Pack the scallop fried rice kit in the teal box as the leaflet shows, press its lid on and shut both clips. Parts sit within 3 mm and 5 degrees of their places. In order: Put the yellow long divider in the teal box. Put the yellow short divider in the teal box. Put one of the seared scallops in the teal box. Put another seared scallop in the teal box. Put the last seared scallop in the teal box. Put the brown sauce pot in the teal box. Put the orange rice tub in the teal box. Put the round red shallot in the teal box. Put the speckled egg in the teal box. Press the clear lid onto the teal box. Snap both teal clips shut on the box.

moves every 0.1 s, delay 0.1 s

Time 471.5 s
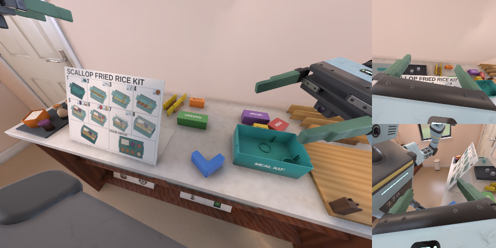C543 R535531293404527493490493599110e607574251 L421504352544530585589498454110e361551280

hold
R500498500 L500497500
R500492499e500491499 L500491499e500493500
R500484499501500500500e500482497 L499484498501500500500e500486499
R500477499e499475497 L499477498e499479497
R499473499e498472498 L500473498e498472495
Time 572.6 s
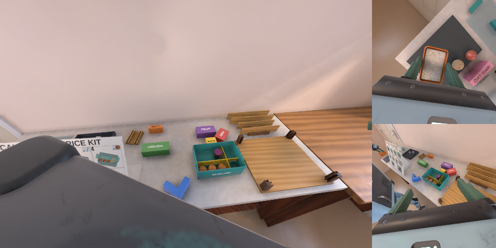C543 R599552293431550552560499580110e638565199 L282611287475591533580500560058e362572230

L509473534500507499500
L512482540500509500500
L508491527499506500500
L503497509500502500500
hold
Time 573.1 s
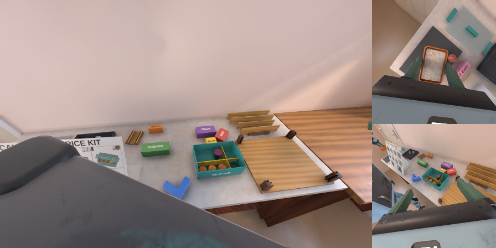C543 R599552293431550552560500580110e638565198 L286605300479592534585500552058e359567236

hold
L508495524500505500500e497500514
L516490548500511500500e495497527
L522488559500513500500e494493532
L525489556500512500500e496492529
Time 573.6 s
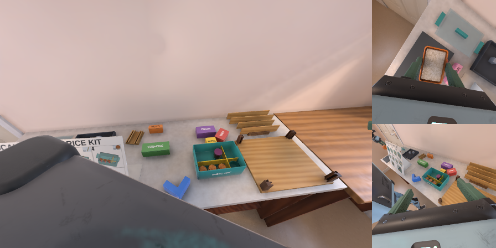C543 R599553293431550552560500580110e638565198 L292602316484591537591500541058e358566246

L528490554500513500500e498492528
L532492552500513500500e498494529
L535493548500513500500e499495525
L538493545500513500500e500493520
L542494540500512500500e501495515
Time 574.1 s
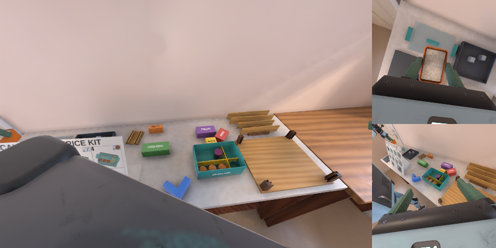C543 R599552293431550552560499580110e638565198 L310598344493592539598500518058e357562260

L546495534501512500500e500498513
L551495528501513500500e501501506
L555495523500513500500
L557495519500512500500
L558496517500512500500
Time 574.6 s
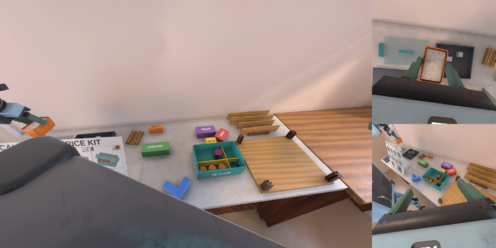C543 R599552293431550552560499580110e638564198 L339595358502592540600501494058e357561264

L560496517500513499500e501498508
L560497516500513499500e502499513
L560497515500513499500
L560498513500512500500
L561497510501512500500
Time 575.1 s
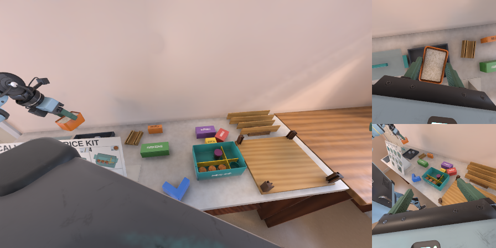C543 R599551292431550552560500580110e637564197 L371593365511592539596500471058e358557269

L561499507500513500500
L561500503500513499500
L561500500500513499500
L560501498500513500500
L561502496500513500500
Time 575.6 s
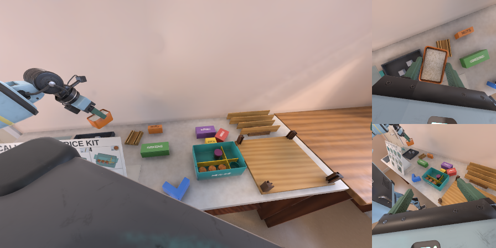C543 R599552292431550552560499580110e637564197 L405593367520592535586501449058e360552279

L561503495500514499500
L561503495500514499500
L561503495500513500500e515484532
L561503495500513500500e518481533
L560503495500513500500e522480534
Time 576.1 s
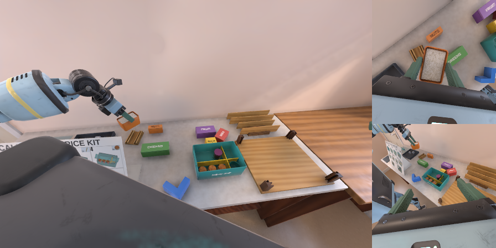C543 R599552293431550552560499580110e638564199 L439596366529591529570501429058e368545296

L559508492499513500500e525483535
L560506489500514499500e527485533
L559506486500514499500e530487532
L558507483501513500500e533489531
L557509482500513500500e536491530
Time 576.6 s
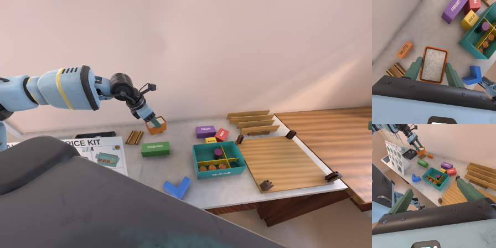C543 R599552293431550552560499580110e638565199 L475600357535592519547501412058e384537314

L558511481500514500500e540493530
L558511482500514499500e544495528
L557513480500514499500e546498526
L557512480500514499500e548501523
L555515479500514500500e550505521
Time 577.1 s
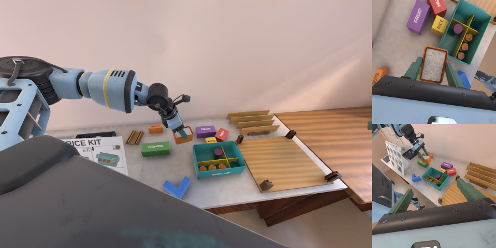C543 R599553293431550552560500580110e638565199 L503607347539592510525500403058e409535329

L552514481501513500500e549506516
L543513485500509499500e541506511
L532509490500504499500
L516506495
hold
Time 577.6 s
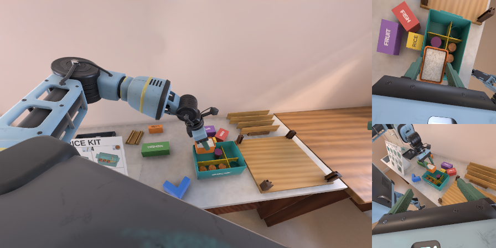C543 R599553293431550552560500580110e637565199 L523613340540592504511500401058e428537335

L499499500
hold
L499501500
L499508500
L499517499500501500500
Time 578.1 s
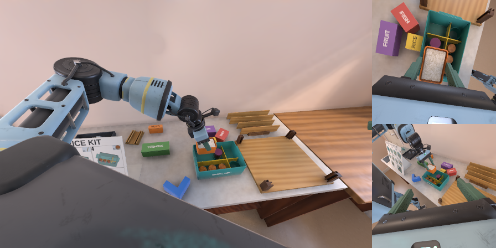C543 R599552293431550552560499580110e638565199 L523614340540591505512500401058e428538335

L499525499
L500529500
L500529500
L500525500
L499519501e504509501
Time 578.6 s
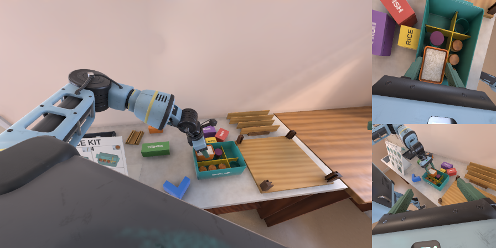C543 R599553293431550552560500580110e638565198 L523629340540591504511500401058e431547336

L499513501e503505501
L500507500e502503500
hold
hold
hold
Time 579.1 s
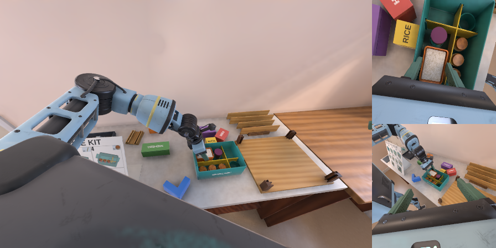C543 R599552293431550552560499580110e638565199 L523633340540591504511500401058e432548336

L500500500500500500503
hold
L500497501
L500484500
L498470501
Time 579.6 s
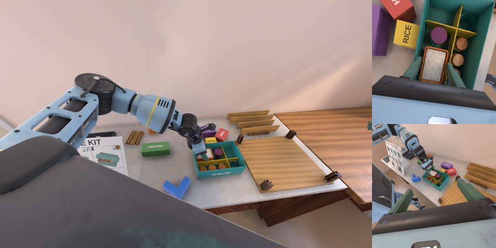C543 R599552293431550552560500580110e638565198 L523628340540591505511500401061e431547336

L490462506502497501500
L481461513503495501497e479474495
L470465522505492502500
L460469529507490503500
L455473532508489503500
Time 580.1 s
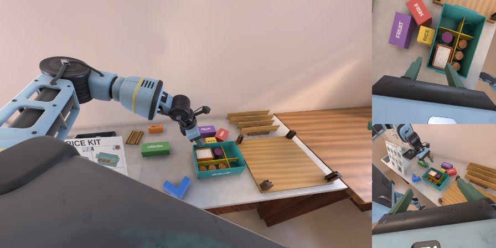C543 R599552293431550552560500580110e638565198 L510611349537592516522508403058e418535332

L452475532508488503500e463487485
L451480530508488503500e464490483
L449484528508488503503e464495482
L447488528507488504500e466499482
L445493526506488505497e468503482
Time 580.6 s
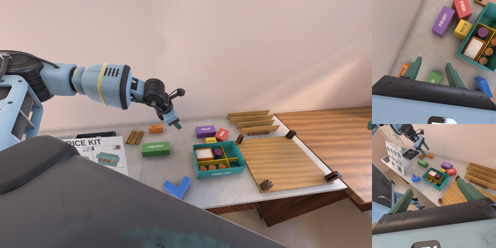C543 R599553293431550552560500580110e638565199 L483600366526589536542524412061e398531323

L443494524506488504500e467505479
L442497520505489504500e468508478
L441499515503489503500e469511476
L440502511502488503500
L440502508501489502500
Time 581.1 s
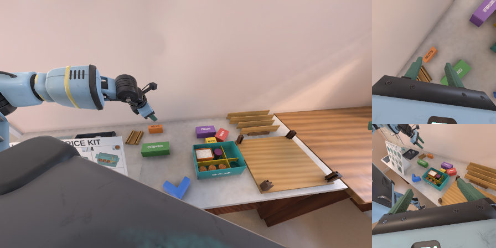C543 R599552293431550552560499580110e638565198 L451599376511587548558533426057e380536310

L439504505500489502500
L438503503501489502500
L439503502501489502500
L439502501500488502500
L439500500500488502500
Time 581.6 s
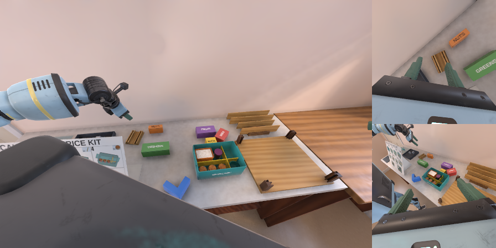C543 R599552293431550552560499580110e638565198 L414600378497587549573536441057e366546294

L439498498500489502500
L439497496500489502500
L439494495500489501500
L439491495500489501500
L439490494500489502500e493512480
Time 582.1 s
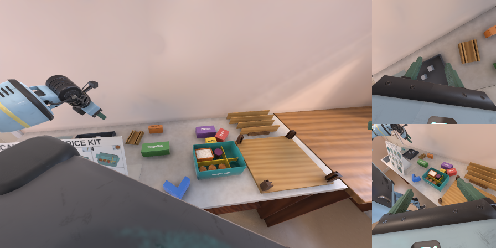C543 R599552293431550552560499580110e638565199 L383598376486587547582537456057e360553279

L440490492500489502500e495513482
L441491488500489501500e496513481
L442490485501489501500
L442493483500489501500
L443495481499489500500
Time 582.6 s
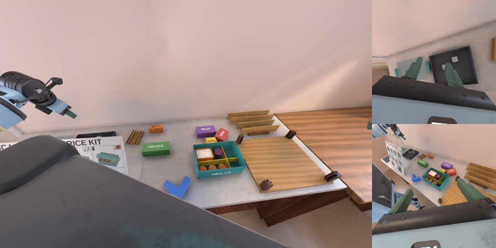C543 R599553294431550552560500580110e638565199 L348593369475587543589538475057e358559270

L444498479499490498500e499508487
L445502477499490497500e500510490
L448506475499490495500
L450510473499490493500
L456515470498491492500
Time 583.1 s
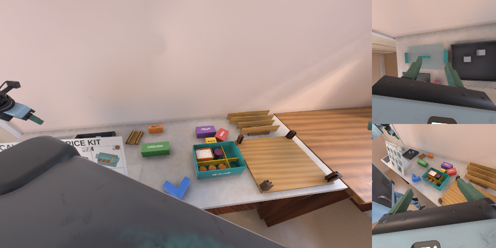C543 R599552293431550552560499580110e638565198 L321595356476590537595530490057e357562264

L463520467498492491500e500506492
L472526463498492490500e501511488
L478530458498492490500e501512483
L484532454498492490500e502514478
L488534453498492490500e503516478
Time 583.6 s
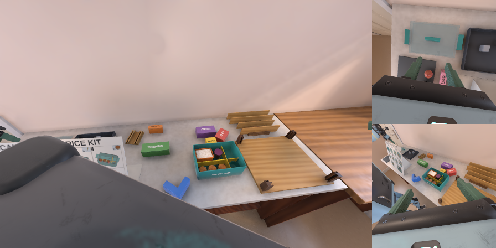C543 R599552293431550552560500580110e638565198 L305611332490595530599509506057e358568256

L491534460499494491500
L494536468499495493500
L496536480498497496500
L498533491499499498500e504513502
L499520498e503510504
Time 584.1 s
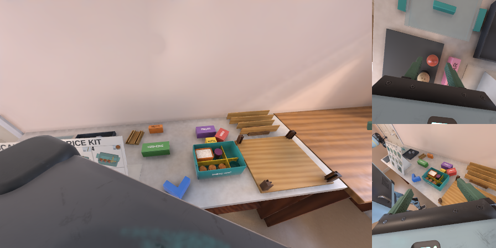C543 R599553293431550552560500580110e638565199 L303629320497596527599500511057e360575251

Le500502502
hold
hold
L501500500
hold
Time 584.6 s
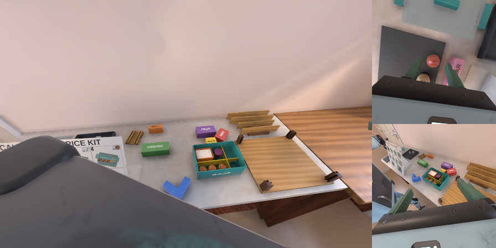C543 R599552293431550552560499580110e638565198 L303630320497596528599500511057e360575251

L500505500
L500514500
L500520500
L500522500
L500519500500500500497
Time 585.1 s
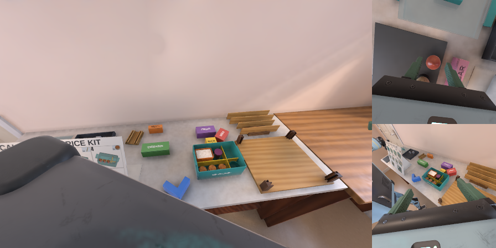C543 R599552293431550552560499580110e638565198 L303638320497596528599500511057e361577252

L500513500
L500507500500500500497
hold
L500501500500500500497
hold
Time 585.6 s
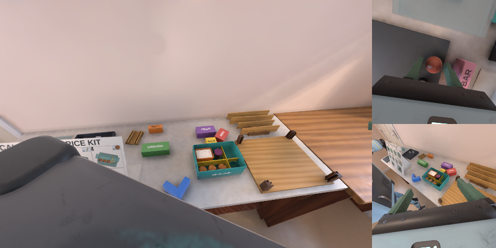C543 R599552293431550552560499580110e638565198 L303642320497596527599500511049e361578253

L500500500500500500497
hold
L500500500500500500497
hold
L500500500500500500497
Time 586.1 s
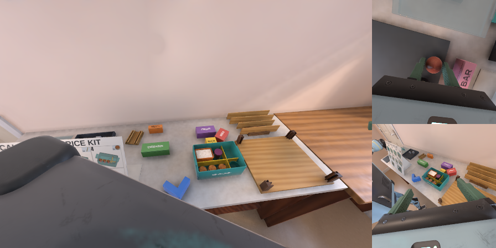C543 R599552293431550552560499580110e638565198 L303642320497596527599500511040e361578253

hold
L500500500500500500497
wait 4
L500490500
L500479499e497494495
L500468499e496492495
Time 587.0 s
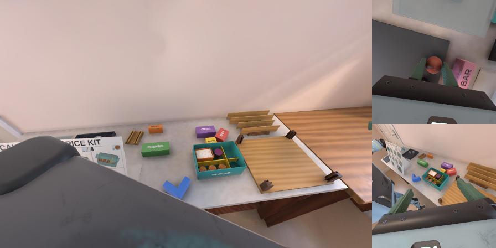C543 R599552293431550552560500580110e638564198 L303639320497596527599500511039e361577252

L500461500e496488494
L501459503e495485497
L502460508500501500500e496486502
L504465515500503500500
L506468523500504499500
